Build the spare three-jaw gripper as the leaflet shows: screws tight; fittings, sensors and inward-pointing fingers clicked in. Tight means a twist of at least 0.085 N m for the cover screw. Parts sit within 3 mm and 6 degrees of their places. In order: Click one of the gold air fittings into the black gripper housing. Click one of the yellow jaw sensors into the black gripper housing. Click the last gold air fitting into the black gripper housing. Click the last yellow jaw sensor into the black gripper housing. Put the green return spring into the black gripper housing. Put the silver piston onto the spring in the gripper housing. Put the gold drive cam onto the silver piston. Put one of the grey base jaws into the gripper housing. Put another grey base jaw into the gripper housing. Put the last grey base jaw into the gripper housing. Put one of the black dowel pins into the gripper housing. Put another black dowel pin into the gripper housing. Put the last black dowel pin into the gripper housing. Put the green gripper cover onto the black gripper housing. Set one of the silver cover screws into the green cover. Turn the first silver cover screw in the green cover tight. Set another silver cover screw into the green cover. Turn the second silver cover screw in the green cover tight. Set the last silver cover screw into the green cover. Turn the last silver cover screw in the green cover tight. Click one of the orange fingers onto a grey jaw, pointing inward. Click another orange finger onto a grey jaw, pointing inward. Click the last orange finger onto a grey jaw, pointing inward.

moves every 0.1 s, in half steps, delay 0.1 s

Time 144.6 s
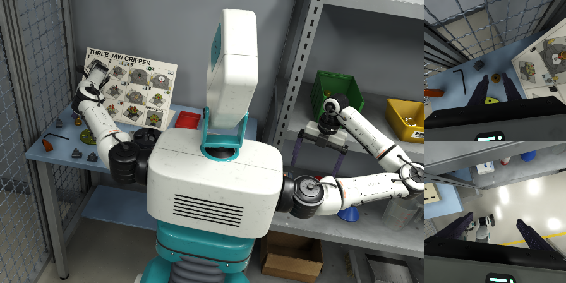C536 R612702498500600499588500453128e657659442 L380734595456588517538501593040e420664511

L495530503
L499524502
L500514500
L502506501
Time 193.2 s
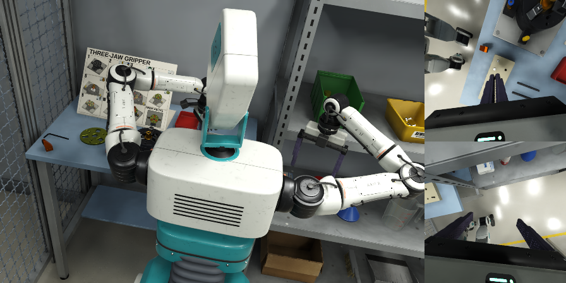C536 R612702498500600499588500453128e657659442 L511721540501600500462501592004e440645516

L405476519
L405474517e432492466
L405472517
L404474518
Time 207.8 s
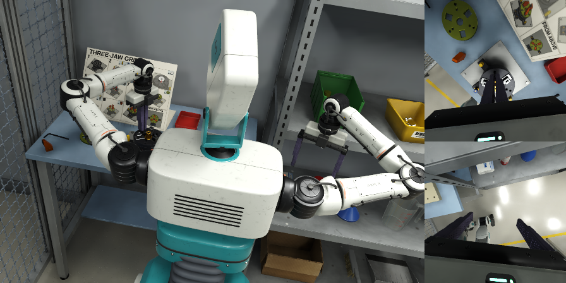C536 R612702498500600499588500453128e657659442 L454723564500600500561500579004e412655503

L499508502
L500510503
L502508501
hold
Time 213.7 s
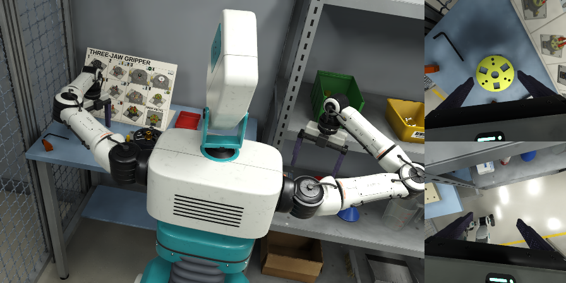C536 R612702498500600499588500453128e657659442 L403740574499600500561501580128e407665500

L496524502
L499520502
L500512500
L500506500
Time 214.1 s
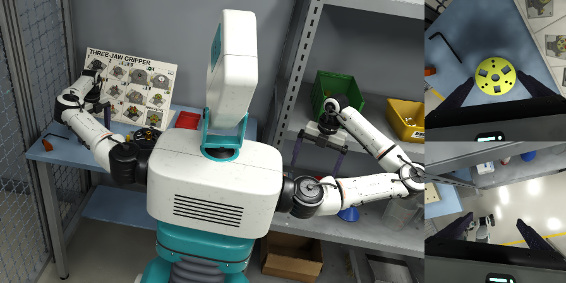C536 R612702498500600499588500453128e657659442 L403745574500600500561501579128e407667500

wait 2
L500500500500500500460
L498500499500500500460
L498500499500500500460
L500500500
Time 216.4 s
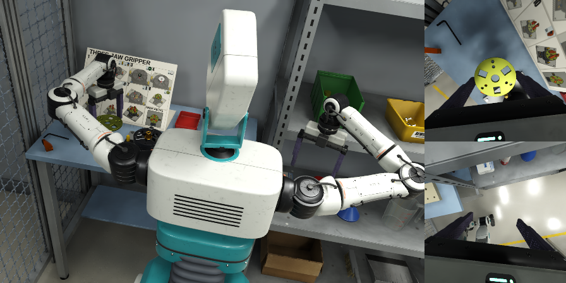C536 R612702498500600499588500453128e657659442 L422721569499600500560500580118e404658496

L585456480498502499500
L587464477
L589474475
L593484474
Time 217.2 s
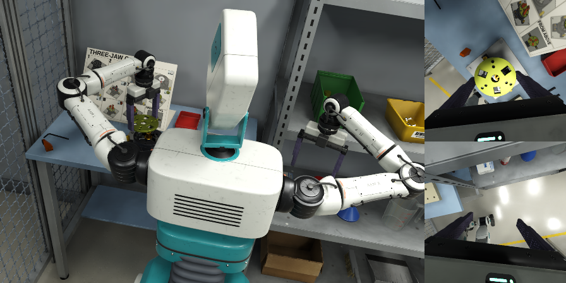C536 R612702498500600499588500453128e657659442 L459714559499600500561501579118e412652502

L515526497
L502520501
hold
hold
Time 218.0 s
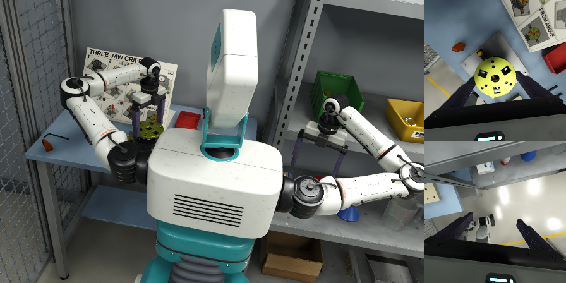C536 R612702498500600499588500453128e657659442 L461719559500600500561501579118e412654503

hold
L500502500
L500504503500498500500
L500506503
L502506501
L500506500
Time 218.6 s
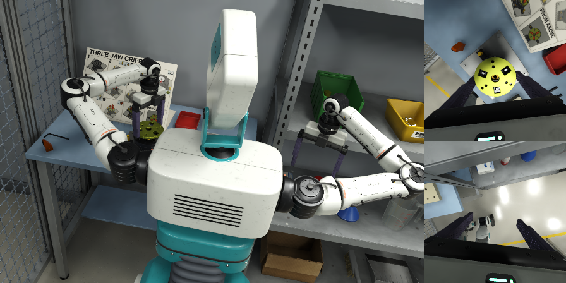C536 R612702498500600499588500453128e657659442 L461720559500600499560501580118e412654503

L500504500
L500506500
L500510500
L500510500
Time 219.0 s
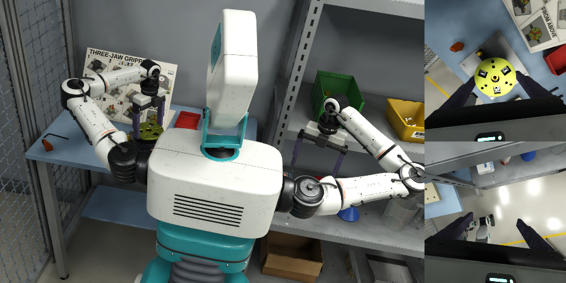C536 R612702498500600499588500453128e657659442 L461722559500600500561501580118e412655503

L500510500
L501508498
L501508498
L500508500
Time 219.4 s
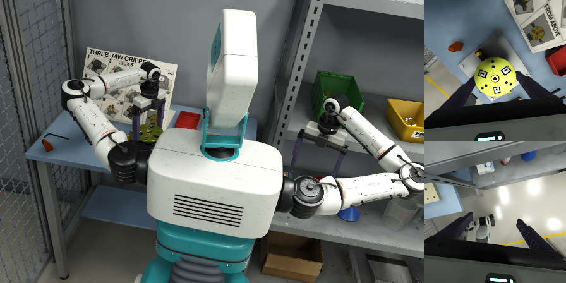C536 R612702498500600499588500453128e657659442 L461724559500600500561501580118e412656503

L498508499
L498508499
L498508499
hold
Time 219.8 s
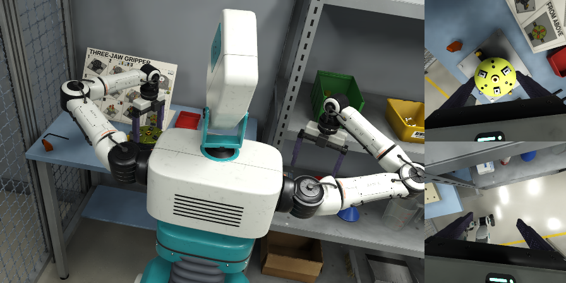C536 R612702498500600499588500453128e657659442 L461726559500600500560501580118e412657503

L500502500
hold
hold
hold
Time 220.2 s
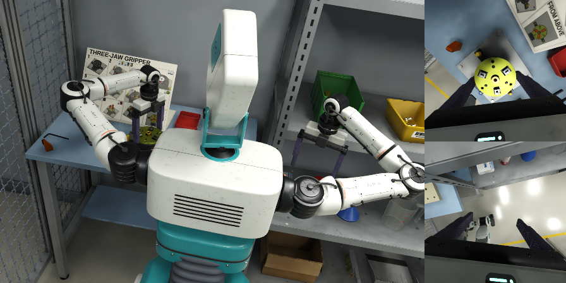C536 R612702498500600499588500453128e657659442 L461726559500600500561500580118e412657503

L500500500
hold
hold
hold
L500500500500500500515
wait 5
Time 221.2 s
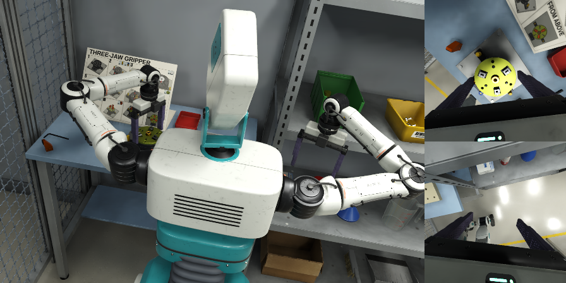C536 R612702498500600499588500453128e657659442 L461726559500600500561500580128e412657503

L500494500
L502476501
L504454501500494500500
L511438496500482500500
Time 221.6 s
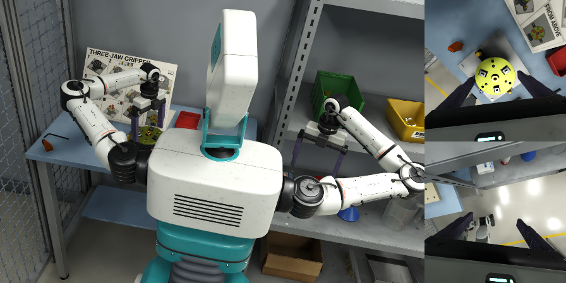C536 R612702498500600499588500453128e657659442 L462721559500600500559500581128e412655503

L529442488500470500460
L564468473500458500460
L592494462500450500460
L601508457500448500500e543482526
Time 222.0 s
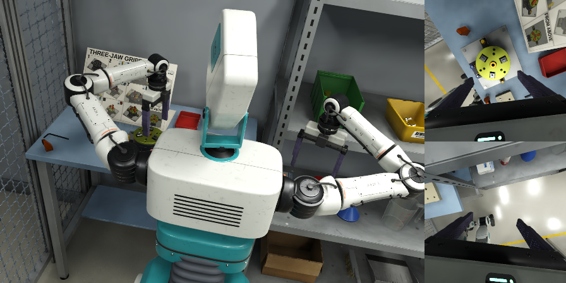C536 R612702498500600499588500453128e657659442 L474714554499600500533500594128e417651506

L600514456498446499500e548484527
L594524457498446499460e551488527
L590536458500446497460
L588546461500448497460
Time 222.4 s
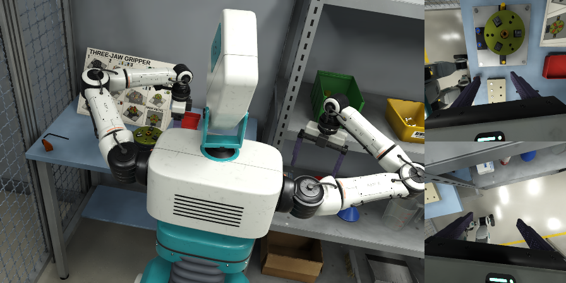C536 R612702498500600499588500453128e657659442 L496719544499600500493500600088e428648512

L574554468498452499460
L545564483498460499500
L519566496501470498460
L504556498501484498476
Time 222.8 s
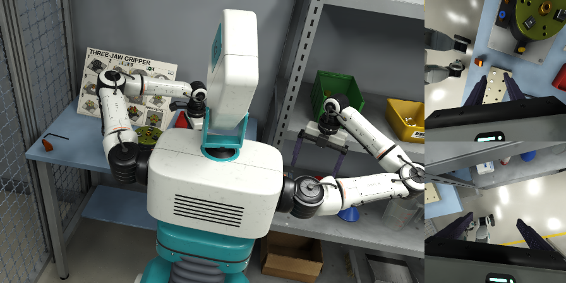C536 R612702498500600499588500453128e657659442 L507732540500600499463501593048e437652517

L500538500
L497518500
hold
hold
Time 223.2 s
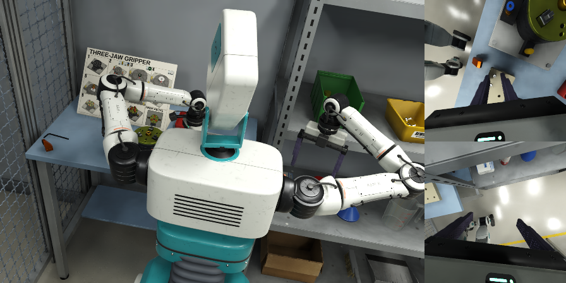C536 R612702498500600499588500453128e657659442 L506737540500600499461500592025e437655517

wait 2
L499510502
L497520500
L498518499
L498508499
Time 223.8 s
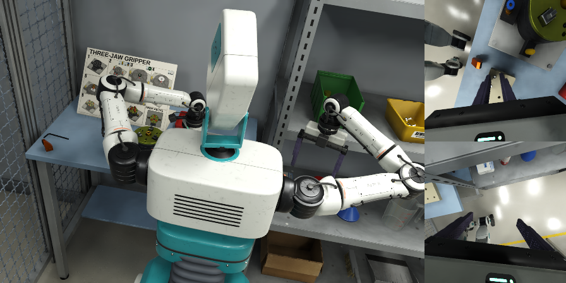C536 R612702498500600499588500453128e657659442 L506740540500600499462501592025e436656518

hold
hold
L500500500500500500475
hold
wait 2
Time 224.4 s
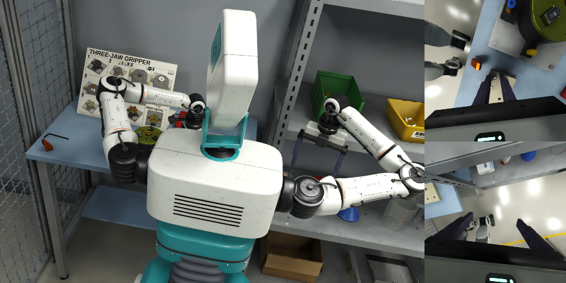C536 R612702498500600499588500453128e657659442 L506740540500600500462500592025e436656518

hold
hold
hold
hold
L500480500
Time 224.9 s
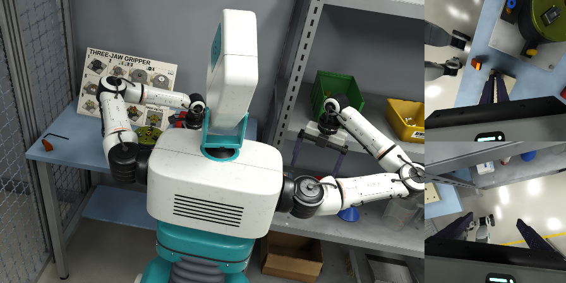C536 R612702498500600499588500453128e657659442 L506740540500600500462501592007e436656518

L499458502500494500500
L488442508500464500500e491466489
L474440515498432499500e482464485
L453444531500414500500e470470480
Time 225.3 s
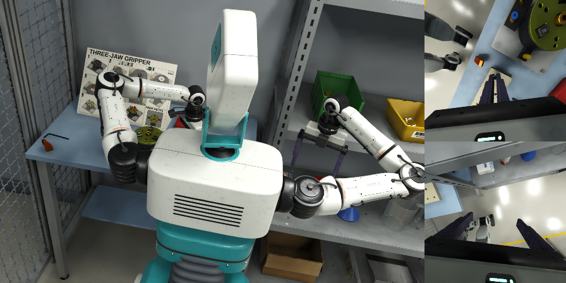C536 R612702498500600499588500453128e657659442 L504729541501600500439501579007e434650515

L437452546500408500500e466478479
L429456553500406500500
L431456554500404500500
L429462556499404502500
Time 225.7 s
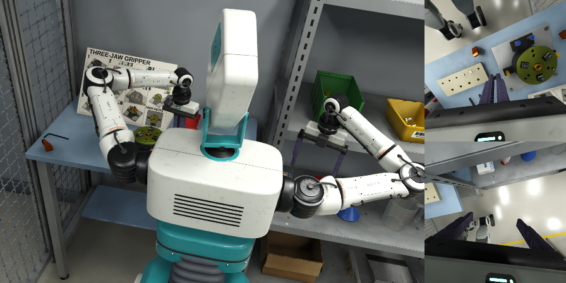C536 R612702498500600499588500453128e657659442 L490719553502600500402502520007e426646511

L431474554499406502500
L436492548502410501500
L446506539502416501500e491496492
L468520523500440500500
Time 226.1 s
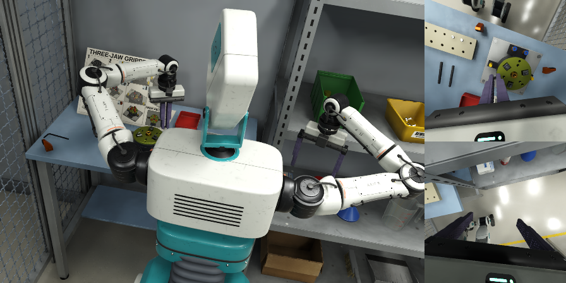C536 R612702498500600499588500453128e657659442 L476716564501600500412501453007e423645509

L489526507500464500500
L497520500502484501500
hold
hold
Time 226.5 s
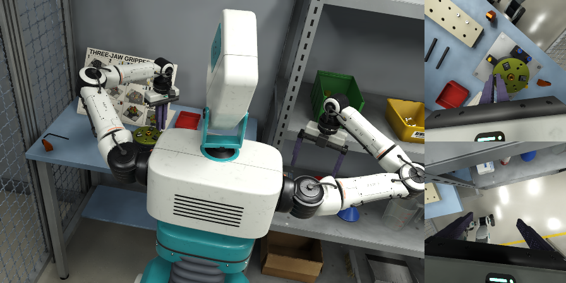C536 R612702498500600499588500453128e657659442 L474720565501600501421501439007e423646509

hold
L500500500
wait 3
L501504498
L501506498
L500506500
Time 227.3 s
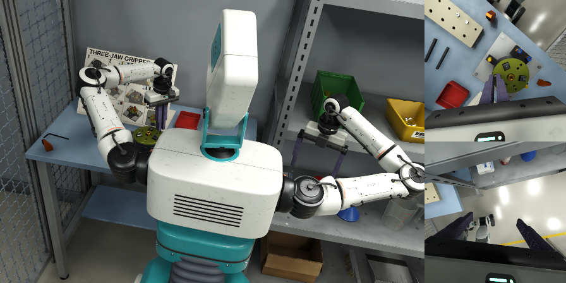C536 R612702498500600499588500453128e657659442 L474721564501600501420501439007e423647509

L499506502
L499508502
L500510500
L500512500
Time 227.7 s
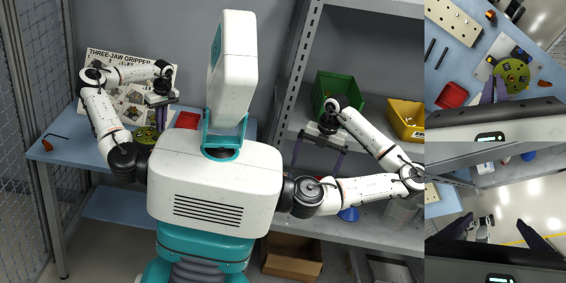C536 R612702498500600499588500453128e657659442 L474722565501600501420501439007e423647509

L500510500
hold
hold
L499502502500548500500
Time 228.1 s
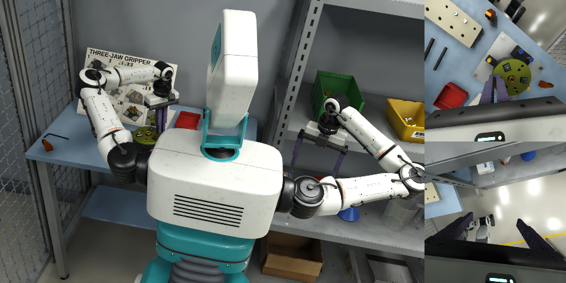C536 R612702498500600499588500453128e657659442 L474723564501600501420501439007e423648509

L499502502500596500500
L499502502500616500500
L497502503500618500500e499506502
L497502503502616501500
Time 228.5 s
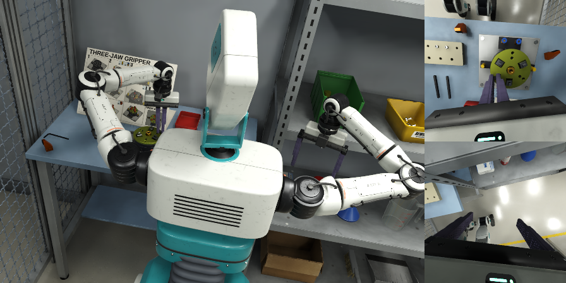C536 R612702498500600499588500453128e657659442 L474723564501600499401501514007e422650509

L499502502502616501500
L497502503500616500500
L499502502500616500500
L497502503500616500500e498504499
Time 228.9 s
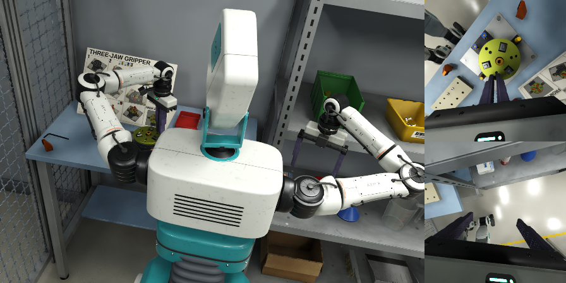C536 R612702498500600499588500453128e657659442 L474723563500600499447501585007e422652510

L497502503500616500500
L499502504500616500500
L500502503500618500500
L500502503500618500500
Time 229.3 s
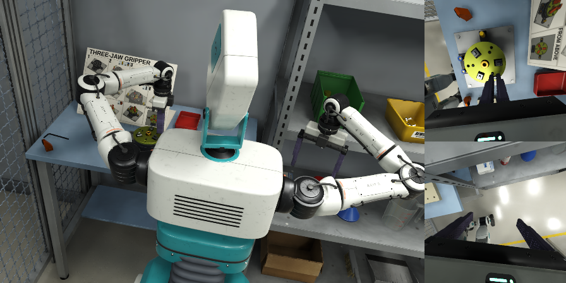C536 R612702498500600499588500453128e657660442 L473723563500600499532501595007e422654510

L500502503500616500500e500502500
L500502503501616498500
L500504503501616498500
L500504503502616501500
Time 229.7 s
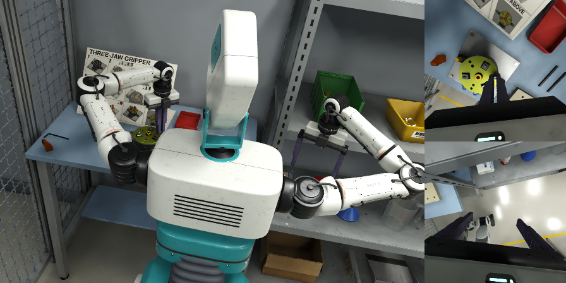C536 R612702498500600499588500453128e657659442 L473723564500600499593500536007e421655510

L500504503502616501500
L500504503500618500500e500502500
L500504503500608500514
L500504503502556501508
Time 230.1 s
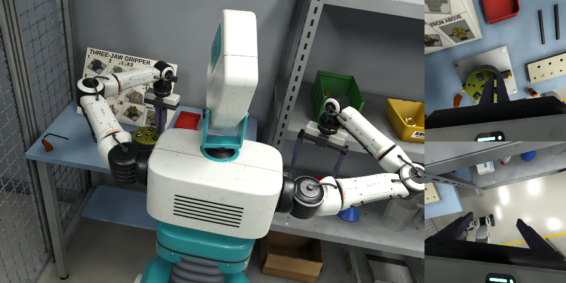C536 R612702498500600499588500453128e657659442 L473723565499600500588500453007e422656510

L499504502502496501500
L500502500500438500500
L500498497500400500500
L498498499500386500500
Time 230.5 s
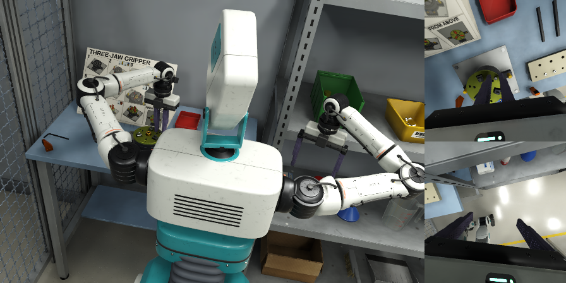C536 R612702498500600499588500453128e657659442 L473724565499600500599501487015e421656510

L500500500500384500500e500488497
L500500500500382500500
L502498501501382498500
L501500498501382498500
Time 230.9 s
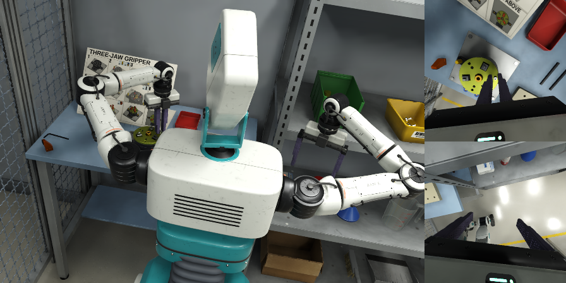C536 R612702498500600499588500453128e657659442 L473724564499600500573501568015e421654510

L500500500500382500500
L500500500500382500500e503490500
L502500501500384500500
L500500500500384500500
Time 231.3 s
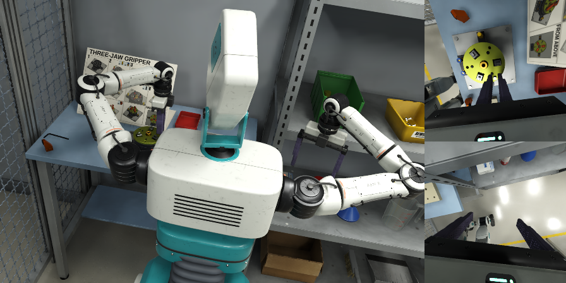C536 R612702498500600499588500453128e657659442 L473724564500600499494501600015e422653510

L500500500500382500500e501490498
L500500500500382500500
L500500500500384500500
L499500502500384500500e501488496
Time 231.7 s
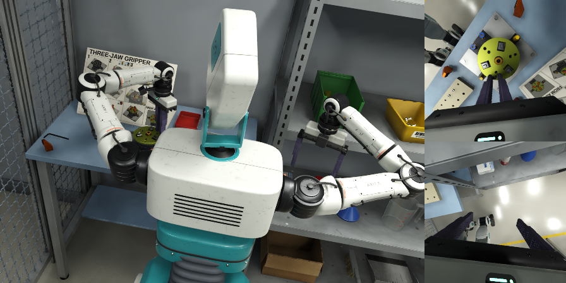C536 R612702498500600499588500453128e657659442 L474724564500600499419501558015e422651510

L499500502501382498500
L500498500500382500500
L500500500500388500484
L500502500500420500500
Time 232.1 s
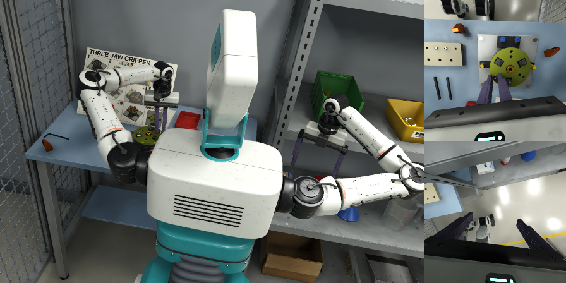C536 R612702498500600499588500453128e657659442 L474724565501600500403501476015e423649509

L500500500500456500500
L500498500500482500500
hold
hold
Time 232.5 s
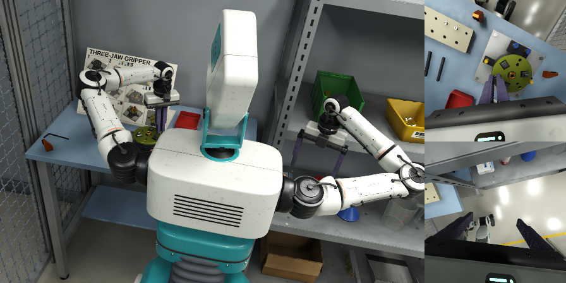C536 R612702498500600499588500453128e657659442 L474723565501600500410501457007e423649509

L500502500500500500500
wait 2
L501502498500550500500
L501502498500600500500e499504502
L501502498500618500500
